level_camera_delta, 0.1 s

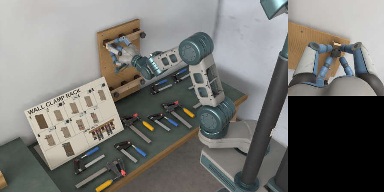R -138 704 1295, -65 0 76, 36 -88 31, 39, tips 0 -29 157, 29 0 158, 0 29 157, -29 0 157. Base. Camera 1119, 0 61 79, 100 0 0

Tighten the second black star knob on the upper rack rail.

R500500500535499460501t500500500i501500500m500500500r501500500 B500500500
